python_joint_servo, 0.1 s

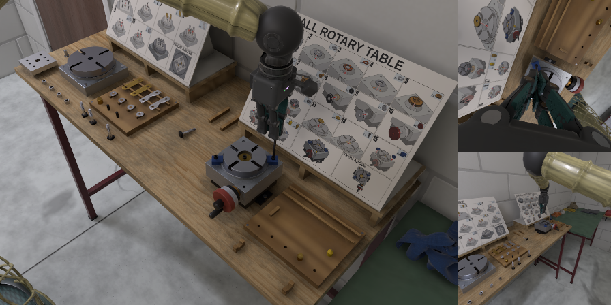R joints 112 -12 -68 88 -113 75 17, 754 -574 1038, 0 0 -100, -100 -6 0, 4. Torso joints 656. Base. Camera 181 -946 1650, 53 45 -71, 65 -76 0
arm.servo_j([1.947, -0.205, -1.192, 1.533, -1.965, 1.304, 0.305])
arm.gripper.move(0.004)
torso.move(0.656)
base.move(0.000, 0.000, 0.000)

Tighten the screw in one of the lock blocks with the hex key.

arm.servo_j([1.941, -0.201, -1.195, 1.526, -1.962, 1.315, 0.359])
arm.gripper.move(0.000)
